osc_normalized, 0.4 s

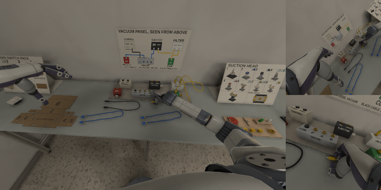R 604 -218 4, 13 35 -93, 94 -34 0, 12, tips 17 28 106, 17 66 108, 6 43 74, -10 40 66, -22 39 60. L 459 220 377, 26 -22 -94, -72 60 -34, 96, tips 15 12 123, 21 -106 124, 4 -106 125, -13 -107 122, -28 -104 102. Base. Head -13 46. Camera 129 -18 616, 68 -16 -72, -23 -97 0

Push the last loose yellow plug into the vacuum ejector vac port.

[-0.103, 0.006, -0.015, -0.002, 0.000, 0.313, 0.76, 0.000, 0.000, 0.000, 0.000, 0.000, 0.000, 0.000, 0.000, 0.000, 0.000, 0.000, 0.000, 0.000, 0.000, 0.000, 0.000, 0.000, 0.000, 0.000, 0.000, 0.000, -1.00, 0.000, 0.000, 0.000, 0.000, 0.000, 0.000, 0.000, 0.000, 0.000, 0.000, 0.000, 0.000, 0.000, 0.000, 0.000, 0.000, 0.000, 0.000, 0.000, 0.000]
